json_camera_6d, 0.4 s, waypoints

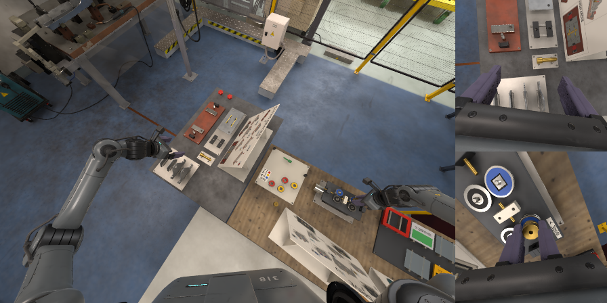R 680 256 793, 0 36 93, 81 -55 22, 26. L -256 -23 740, 38 -7 92, 69 68 -23, 94. Camera 931, 0 -36 -93
{"right": {"position": [0.680, 0.256, 0.793], "rotation": [-0.593, -0.751, 0.291, 0.805, -0.552, 0.217], "gripper": 0.026}, "left": {"position": [-0.256, -0.023, 0.740], "rotation": [0.613, -0.729, -0.306, 0.695, 0.681, -0.231], "gripper": 0.094}}

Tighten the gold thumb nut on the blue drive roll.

{"right": {"position": [0.680, 0.256, 0.794], "rotation": [0.210, -0.911, 0.354, 0.978, 0.195, -0.078], "gripper": 0.000}, "left": {"position": [-0.256, -0.023, 0.740], "rotation": [0.612, -0.729, -0.306, 0.695, 0.681, -0.231], "gripper": 0.094}}
